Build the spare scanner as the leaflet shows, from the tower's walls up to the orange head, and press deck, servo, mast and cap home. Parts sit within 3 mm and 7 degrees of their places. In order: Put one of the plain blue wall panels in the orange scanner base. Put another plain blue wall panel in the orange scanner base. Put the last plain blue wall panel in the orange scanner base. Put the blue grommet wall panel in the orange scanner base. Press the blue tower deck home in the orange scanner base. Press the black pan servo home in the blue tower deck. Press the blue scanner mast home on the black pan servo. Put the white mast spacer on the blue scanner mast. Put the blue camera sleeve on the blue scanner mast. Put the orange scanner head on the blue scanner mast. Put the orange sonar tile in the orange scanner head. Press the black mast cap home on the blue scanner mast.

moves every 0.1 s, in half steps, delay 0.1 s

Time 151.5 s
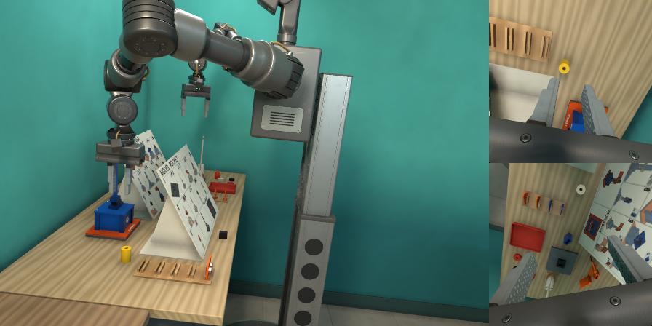C513 R453544641500600499410500457087e471456695 L427580483500600500400500504028e454478439

R491512542502540500500e523512525
R493510540502540500497
R493510538500538502500
R493510540500538502500
R493510534500532500500
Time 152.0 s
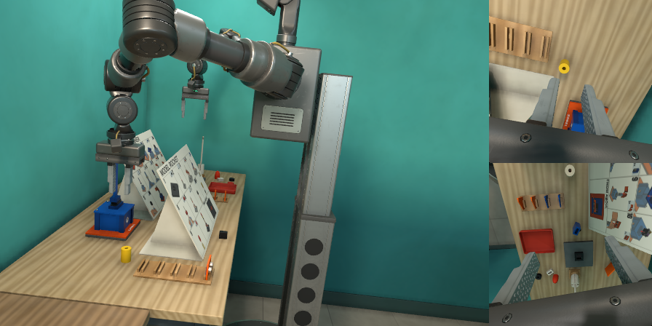C513 R451548651500600500400500491081e478461702 L427580483500600500400500504028e454478439

R497508524500522500500
R498506512502512500500
hold
hold
hold
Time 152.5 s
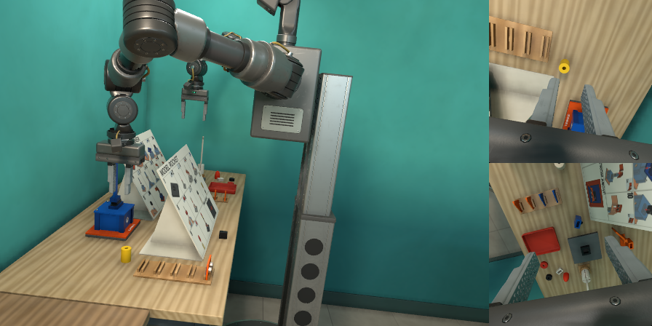C513 R450549656500600500400500506081e480464705 L427580484500600500400500504028e454478439

hold
R502502508498508500497
R506506514498516502500
R511512522498526504500
R513518528498534504500
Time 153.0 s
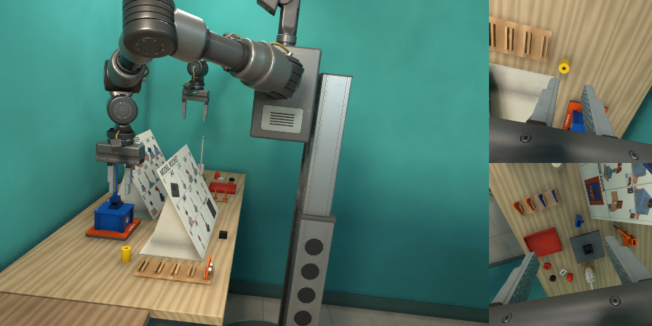C513 R451550658499600499401499514078e482465707 L427580484500600500400500504028e454478439

R513522532496538502500e535520527
R513522532498540502496e533518525
R513518532498540504500
R513518532498538504500 L500500500
R513518532498538504500
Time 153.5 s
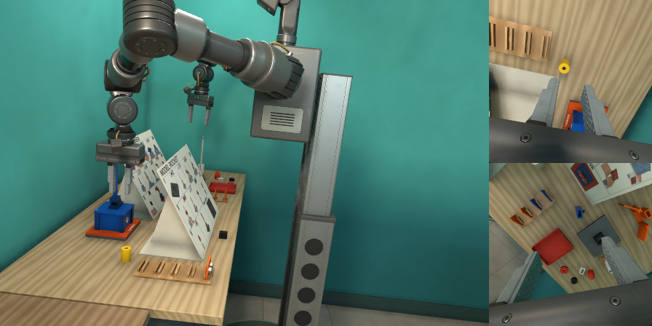C513 R454555666496600498412497547074e491470714 L427580484500600500400500504028e454478439

R513518532498540504497
R513520532498538504500
R513520534496538504500
R511518534496538504500
R513518534498540502497
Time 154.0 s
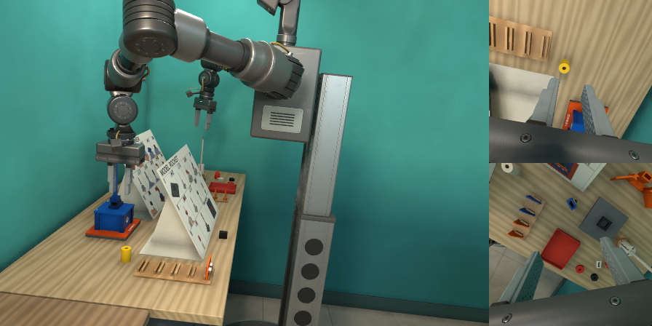C513 R458560674491600497434496575071e501479720 L427580484500600500400500504028e454478439

R513518534498540502500
R513518532498538504500
R513520532498538504500
R513520534498538504496
R513520534498538504500
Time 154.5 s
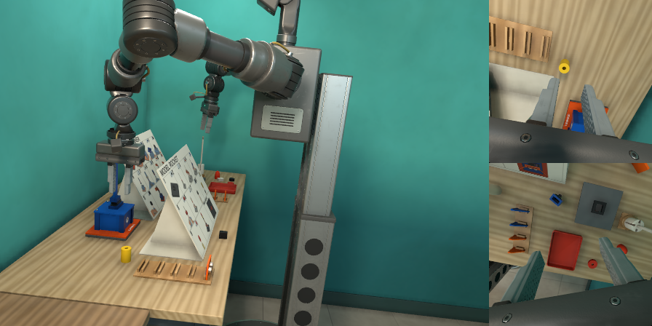C513 R461565683488599499464497593064e512486723 L427580484500600500400500504028e454478439

R513520534498540504500
R513520534498540504500
R513518536498538504497
R513518536498538504500
R513520534498538504500
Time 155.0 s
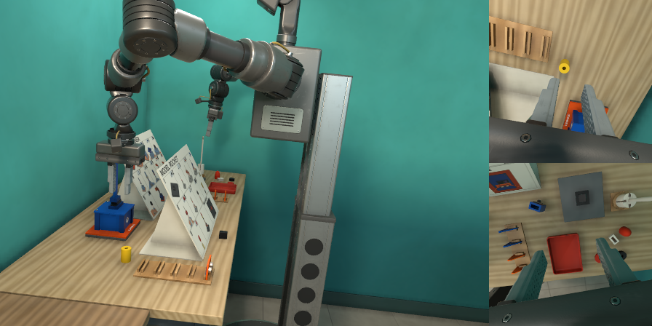C513 R464571692484599502499498600061e522493725 L427580484500600500400500504028e454478439

R513524532498538504500
R515528533500538504496
R519540535504538508500e536516501
R523548537506538510500e536510501
R525552537506538510500
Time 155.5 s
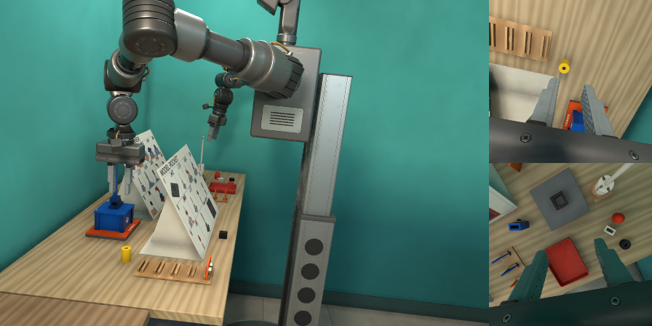C513 R469579701481598508534499594057e531499725 L427580484500600500400500504028e454478439

R527552539508538512495
R525550539508536512500
R527554539508536510500
R525554537508536510500e508494502
R527554537508536512495e500488498
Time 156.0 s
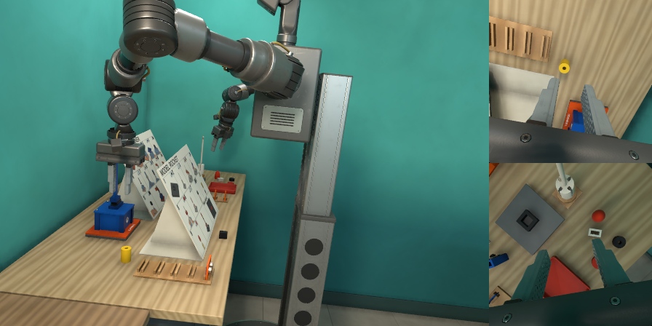C513 R475593711477595522563497577052e539501725 L427580484500600500400500504028e454478439

R527554539508538512500e494492500
R525552537506536510500e484498501
R521542531504528510500e482496499
R517532523504520508500e486498498
R508516512502512504500e490500500
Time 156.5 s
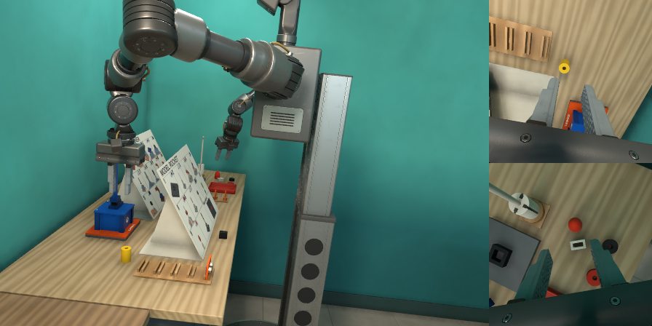C513 R482606721478591535584500555047e536499725 L427580484500600500400500504028e454478439

Re496500500
R500500498
hold
hold
R500512500
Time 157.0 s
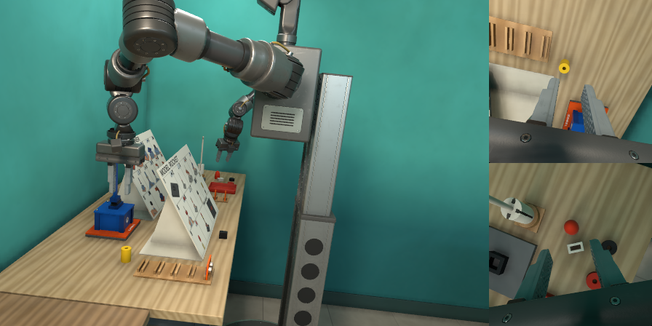C513 R482607721478591536586500552047e535499725 L427580484500600500400500504028e454478439

R500528498
R500546498
R500556500500498500500
R502562500
R502560500
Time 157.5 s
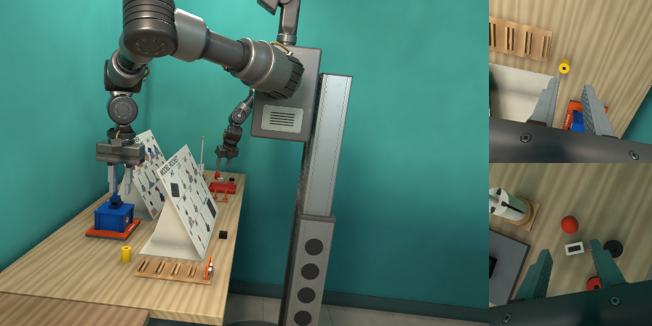C513 R482618721478591536585500552047e528502725 L427580484500600500400500504028e454478439

R500548500e470528495
R500536500e480526495
R502520498e490516496
hold
hold
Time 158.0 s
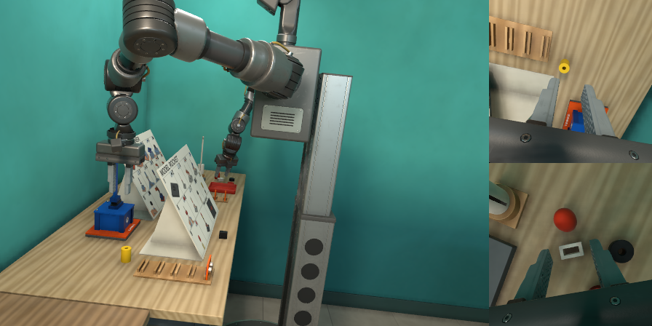C513 R483628721478591536585500552047e520508724 L427580484500600500400500504028e454478439

hold
R498502502500500500497
R498506502
R500510500
R500512500502500500495
R500514502
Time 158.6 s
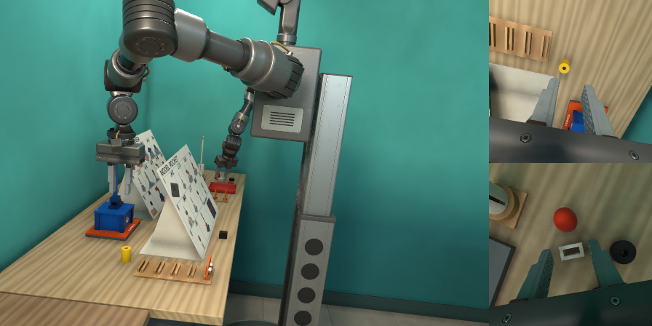C513 R482629721478591536585500552042e519509724 L427580484500600500400500504028e454478439

R500514502
R500512500
R498510500
hold
hold
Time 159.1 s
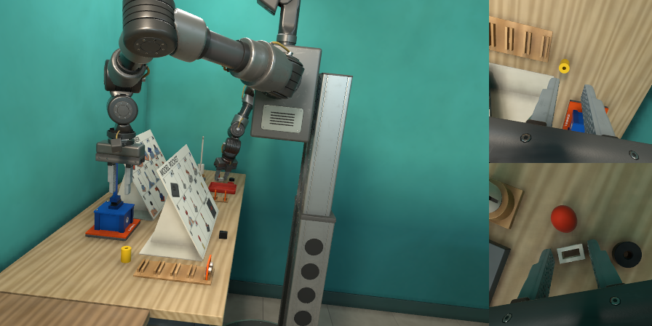C513 R482632722478590537585500552042e517512723 L427580484500600500400500504028e454478439

hold
R502500500500500500460
R500500500500500500460
R500500500500500500460
R500500500500500500470
hold
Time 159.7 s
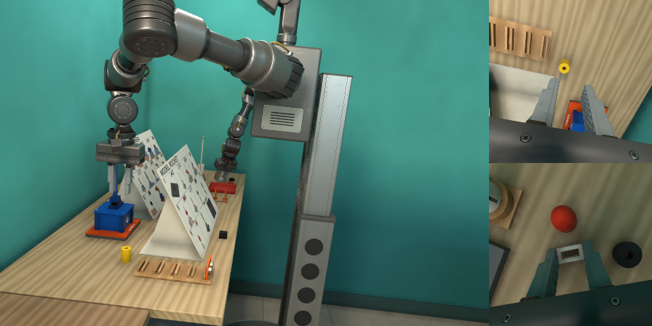C513 R482632722478590537585500552029e517512723 L427580484500600500400500504028e454478439

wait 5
R500480500
R498458500
R500432498
R504416496
R500406496
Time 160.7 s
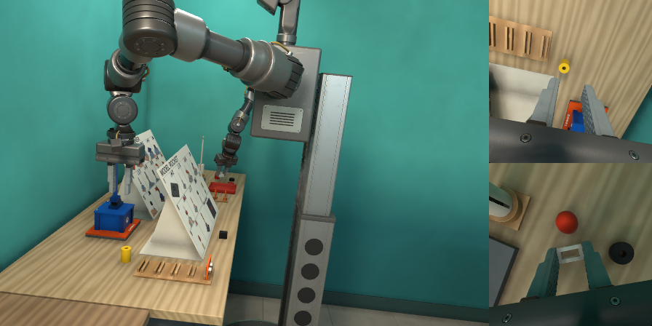C513 R482625722478590537585500552029e522507724 L427580484500600500400500504028e454478439

R494410492498498500500
R479420477498494498500
R466432455496490496500
R456440439496488494500
R454442436496488494500
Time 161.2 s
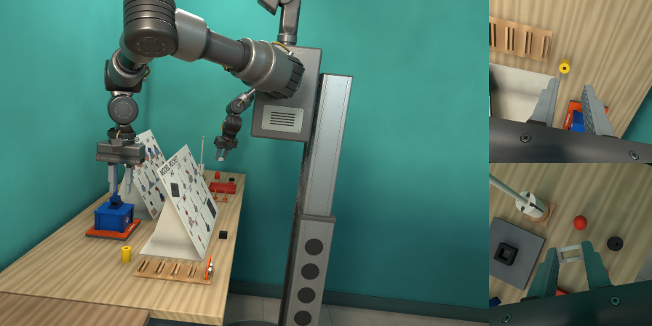C513 R479603716477591534583500556029e533498725 L427580484500600500400500504028e454478439

R456444437496488496500
R458444439496488496500
R460444439496486494500
R460446439496488494500
R462452445496490496500e428490488
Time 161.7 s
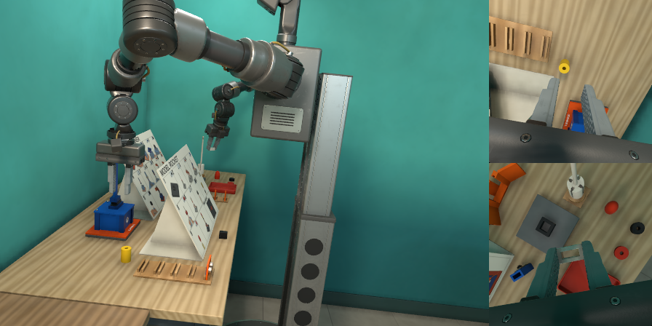C513 R468587700477593527576500565029e519500725 L427580484500600500400500504028e454478439

R464458451496490496500e432472488
R468460451498490496500e431456484 Le500500502
R466460441498488498500e417450475
R462460431498486498500e405442463
R457468421498486498500e394432450
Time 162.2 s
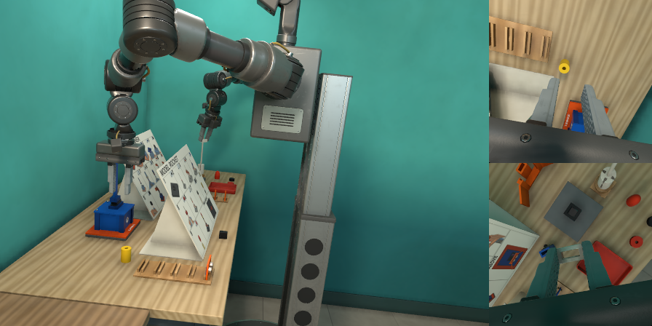C513 R458576686476595522569500572029e500492721 L427580484500600500400500504028e454478439

R455474418500486500500e390424436
R459476419502486502500e395434428
R461476417500484502500e407436421
R463480417500484502500e415442417
R461482417500484502500e423454415
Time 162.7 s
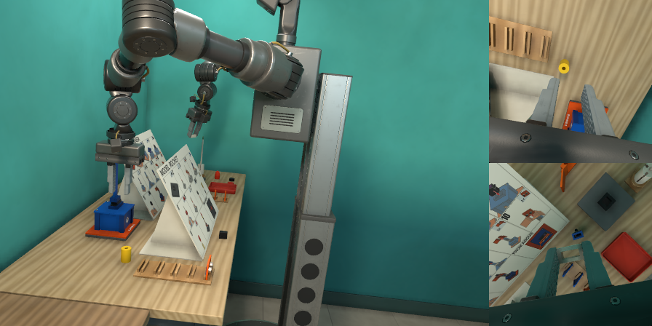C513 R447569666473594520559500581029e473475704 L427580483500600500400500504028e454478439

R459480415500484502500
R459476415500486502500
R459476415500486502500
R461478415500484502500
R461478417500484502500
